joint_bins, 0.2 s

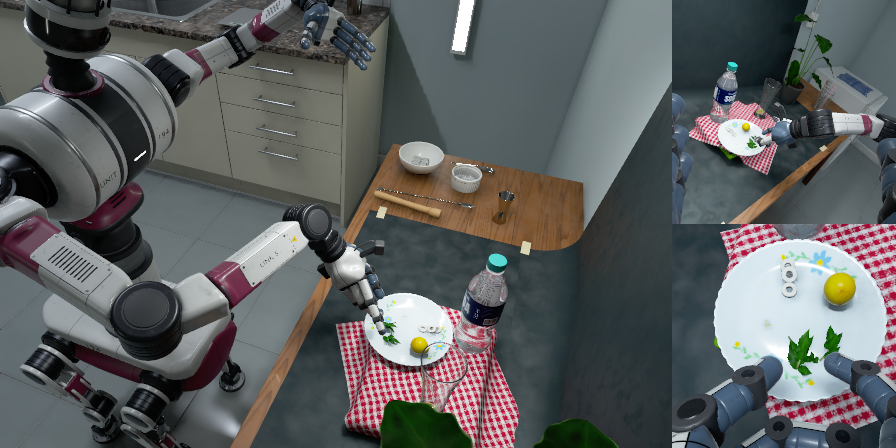R joints 83 13 99 84 -140 -74 149, 703 27 122, 61 12 -78, 24 -97 4, 28, tips 0 -10 145, 23 104 128, 0 36 147, -23 -22 97. L joints 159 102 64 114 -42 -56 73, 483 358 484, 60 -78 -19, -71 -63 31, 126, tips 0 76 145, 23 -74 147, 0 -74 147, -23 -74 147. Torso joints 170. Camera 842 -612 900, -26 70 -67, 94 35 1

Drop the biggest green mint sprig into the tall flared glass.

127 128 128 128 127 128 129 57 128 128 128 128 128 128 128 128 128 128 128 128 128 128 128 128 128 128 128 255 128 128 128 128 128 128 128 128 128 128 128 128 128
